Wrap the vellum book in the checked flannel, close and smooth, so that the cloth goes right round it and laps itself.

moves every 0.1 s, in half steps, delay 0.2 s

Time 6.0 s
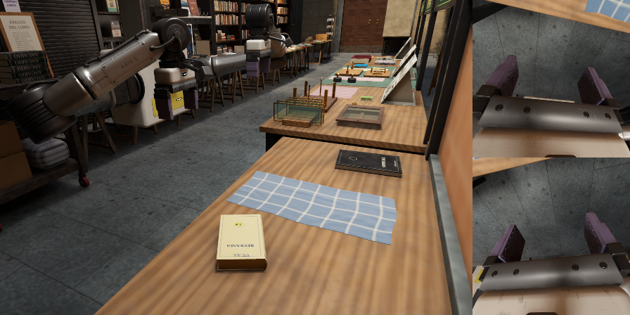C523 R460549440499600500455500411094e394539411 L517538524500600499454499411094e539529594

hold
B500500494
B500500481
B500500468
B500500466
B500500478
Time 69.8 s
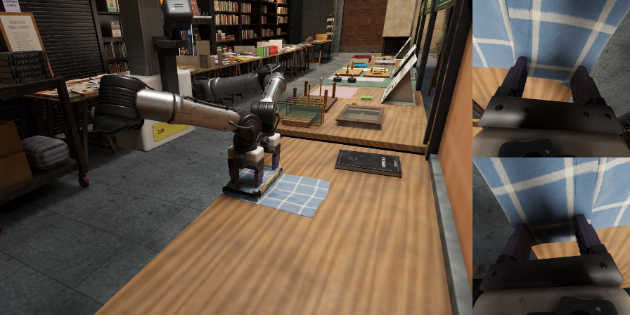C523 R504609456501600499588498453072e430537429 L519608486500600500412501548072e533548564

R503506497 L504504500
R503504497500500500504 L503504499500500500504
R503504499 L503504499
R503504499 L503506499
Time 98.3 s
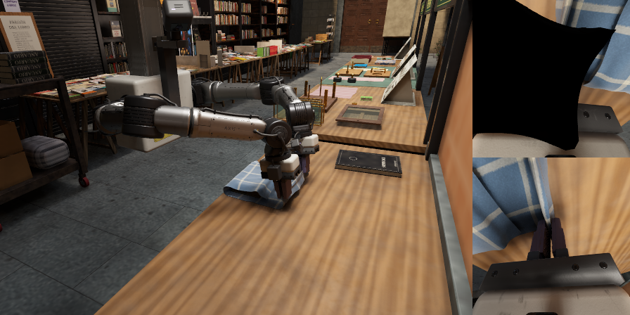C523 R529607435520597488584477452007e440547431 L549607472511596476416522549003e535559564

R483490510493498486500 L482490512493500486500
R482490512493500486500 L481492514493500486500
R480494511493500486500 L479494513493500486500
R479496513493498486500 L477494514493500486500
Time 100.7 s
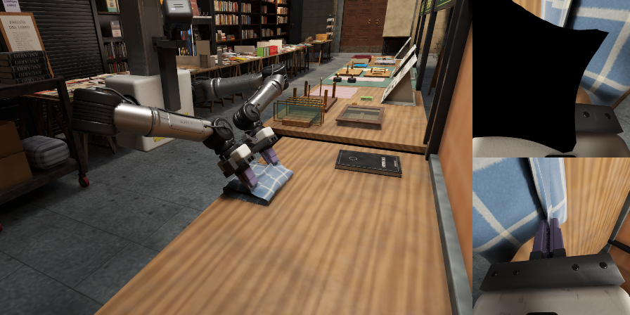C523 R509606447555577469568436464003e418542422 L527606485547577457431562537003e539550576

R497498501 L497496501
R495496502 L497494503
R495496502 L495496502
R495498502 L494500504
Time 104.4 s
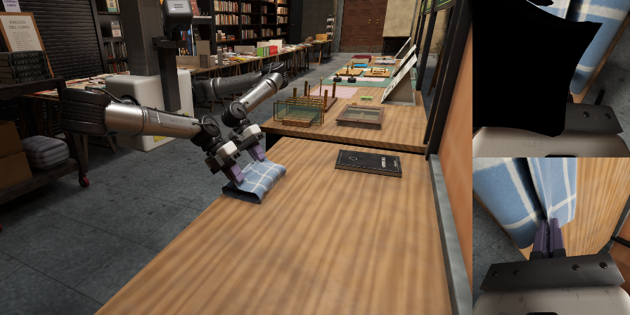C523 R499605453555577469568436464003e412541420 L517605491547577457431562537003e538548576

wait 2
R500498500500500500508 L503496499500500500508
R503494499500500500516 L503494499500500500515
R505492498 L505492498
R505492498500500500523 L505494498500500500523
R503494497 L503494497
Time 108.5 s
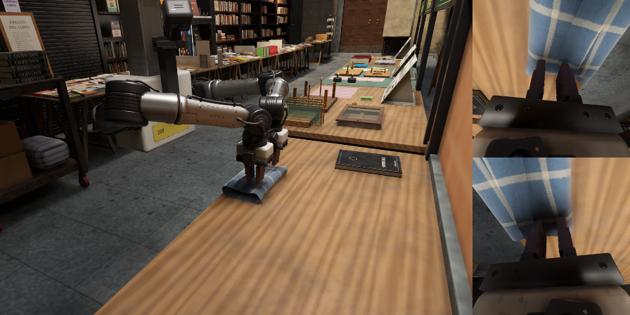C523 R510604452500600499588499453020e433539430 L525603482499600500412499548020e534554563

R497504501500500500496 L506504496500500500489
R499504502500500500506 L503504497
L503504497
R500504500500502500500 L504504500
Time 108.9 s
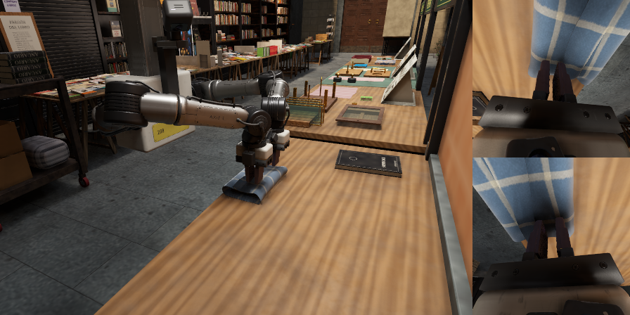C523 R510605452500600500588500453016e433540429 L526604481499600500412499548008e533555562

R501504498 L503504499e498496499
R500506500 L500506500
R500506500 L500506500
R500506500 L500506500
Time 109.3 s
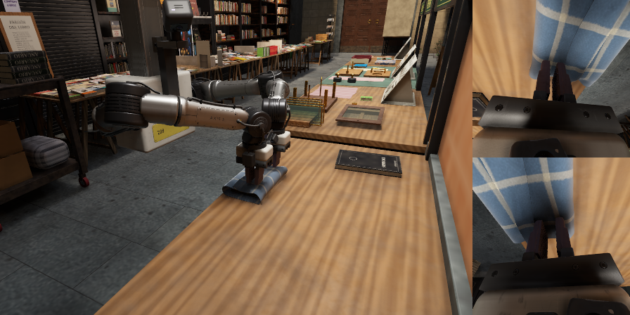C523 R510606452500600500588500452016e433541429 L526605481499600500412499548008e533555562

R500508500 L500506500
R499508502 L500508500
R499508502 L500508500
R500506500 L500506500
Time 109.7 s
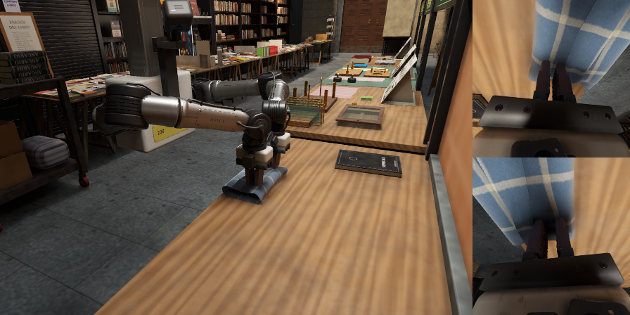C523 R510607452500600500588500452016e433541429 L526607481499600500412499548008e533555562

hold
hold
hold
R500502500
R500504500 L500504500
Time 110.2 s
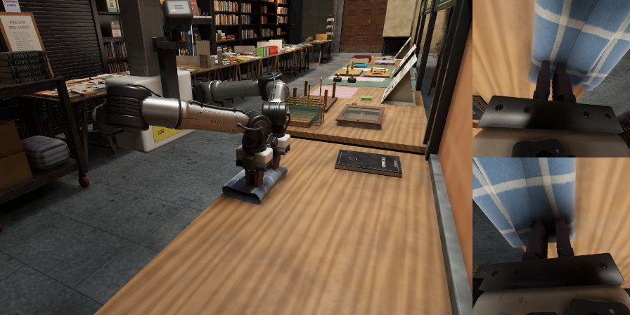C523 R510608452500600500588500452016e434542429 L526608481499600500412499548008e533556562

R500504500 L500506500
R500504500 L500506500500498500497
R498506499 L500506500
hold
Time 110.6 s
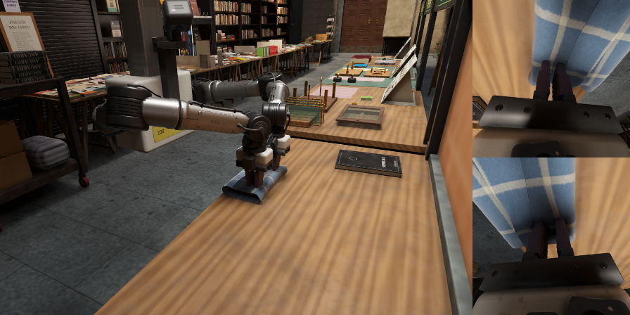C523 R510609452500600500588500452016e434542429 L526608481499600500412499548008e533556562

L499504502502500501508
hold
R497502501500500500505 L499506502500500500509
R499500502
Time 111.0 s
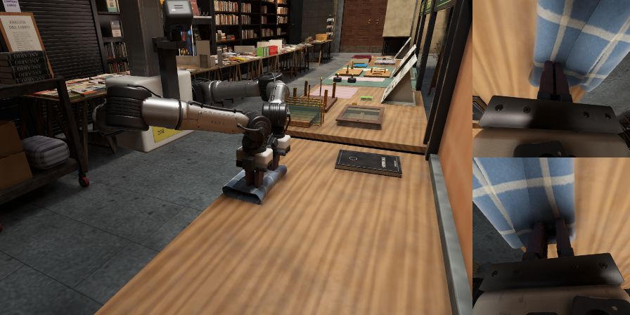C523 R510609452500600500588500452016e434542429 L526608481499600501412498547005e533556562

R500500500 L499502502
R498502499 L499500502
R497504501 L497500501500502500504
L497502501
R497504503500500500508 L496502500500500500504
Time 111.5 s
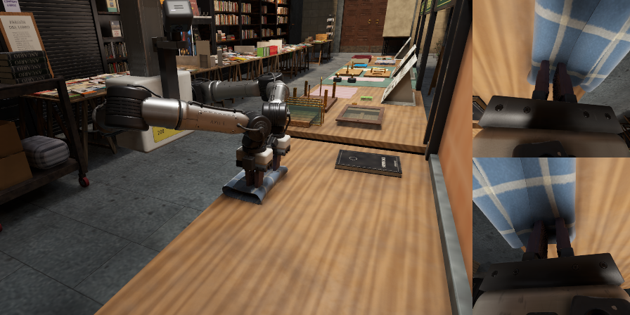C523 R510609452500600500588500452016e433542429 L526608481499600500412499547014e533556562

R495504502 L495504502
R495504502499500502504 L494504504500500500504
R495504502 L494504504
R494504504500500500503 L494504504500500500504
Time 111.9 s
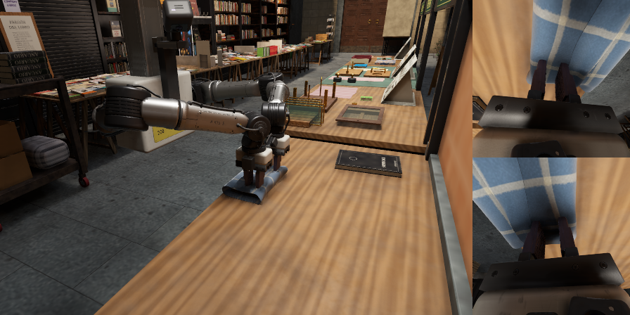C523 R510609452501600500588499452027e433542429 L526608481499600500412499548021e534556562

R494506504
R494506504502500501503 L494504504502500501504
L492506503
R492504503500500500503 L492506503500500500504
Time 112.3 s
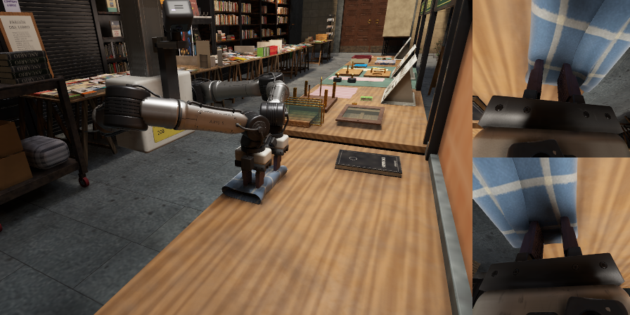C523 R509609453501600499588499452032e433542429 L525608482499600500412499548029e534556562

R492506503 L492504503
R492506503499500502504 L494504504499500502505
L494506504
R494506504502500501503 L494506504502500501504
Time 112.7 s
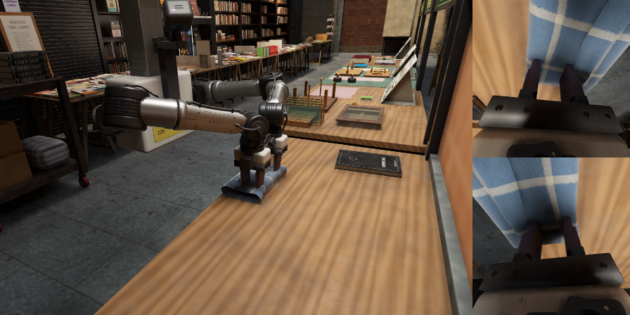C523 R508609453501600499588499452038e432542428 L524608482499600500412499548036e534556563

R492506503 L491504505
R492504503500500500503 L492504503500500500504
R492506503 L494506504
R494506504499500502503 L494506504500500500504
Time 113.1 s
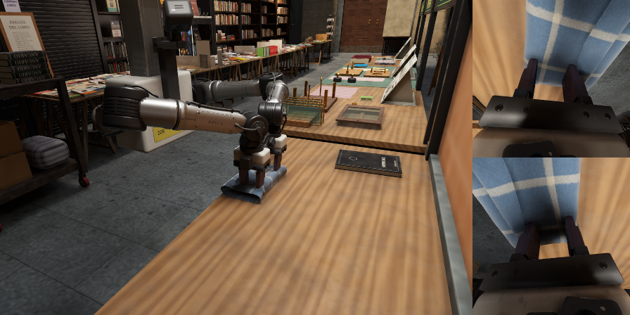C523 R508609453500600500588500452043e432542428 L523608483499600500412499548044e534556563

R492506503 L492504503
R492506503500500500503 L491504505502500501504
R492506503 L491506505
L494506504
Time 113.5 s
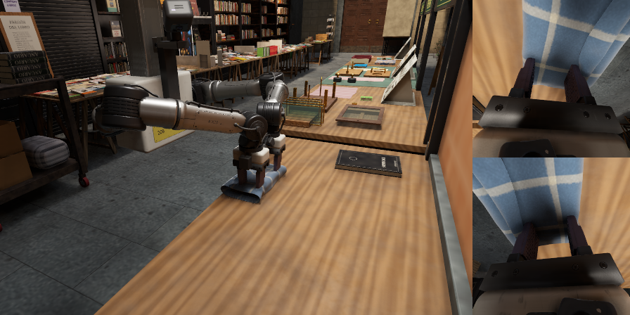C523 R507609454500600499588500452048e432542428 L522608483499600500412499548051e534556563

R494504504 L494506504
hold
L494506504
R495506502
